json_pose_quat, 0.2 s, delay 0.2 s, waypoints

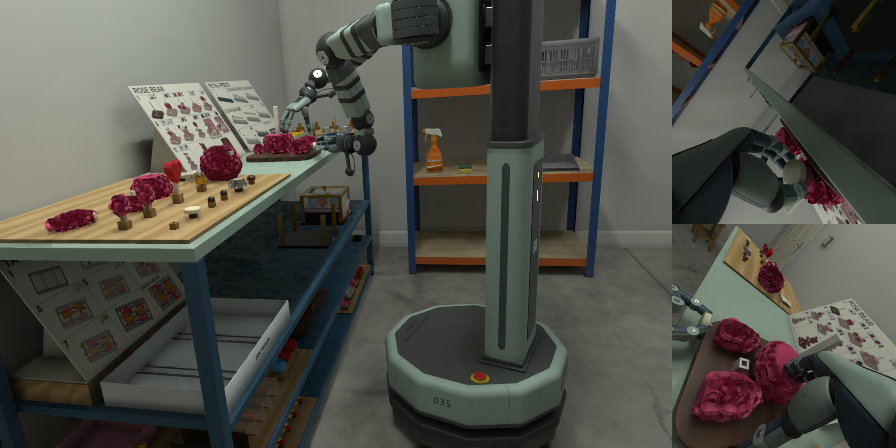R 640 -83 864, 5 9 -99, 33 94 10, 81, tips 13 -10 103, 18 89 104, 4 90 105, -11 90 102. L 518 -16 817, 95 32 -1, -32 95 0, 25, tips 13 -20 104, 20 -57 105, 5 -57 105, -9 -36 47. Base. Camera -397 1315 1026, 52 -80 -28, -85 -53 -7
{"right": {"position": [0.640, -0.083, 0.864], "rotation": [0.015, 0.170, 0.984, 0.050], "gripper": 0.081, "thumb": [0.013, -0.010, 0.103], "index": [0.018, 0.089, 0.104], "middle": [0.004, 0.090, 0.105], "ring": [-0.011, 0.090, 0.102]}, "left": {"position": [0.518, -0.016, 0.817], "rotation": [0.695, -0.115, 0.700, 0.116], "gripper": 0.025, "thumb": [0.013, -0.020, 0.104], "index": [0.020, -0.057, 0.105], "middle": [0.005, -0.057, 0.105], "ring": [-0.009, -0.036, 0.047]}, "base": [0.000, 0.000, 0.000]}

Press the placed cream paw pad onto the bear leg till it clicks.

{"right": {"position": [0.638, -0.085, 0.852], "rotation": [0.008, 0.170, 0.985, 0.035], "middle": [0.004, 0.084, 0.107]}, "left": {"position": [0.521, -0.017, 0.817], "rotation": [0.694, -0.116, 0.701, 0.117], "gripper": 0.010, "thumb": [0.014, -0.034, 0.101], "index": [0.019, -0.049, 0.103], "middle": [0.005, -0.052, 0.104], "ring": [-0.008, -0.035, 0.047]}, "base": [0.000, 0.000, 0.001]}
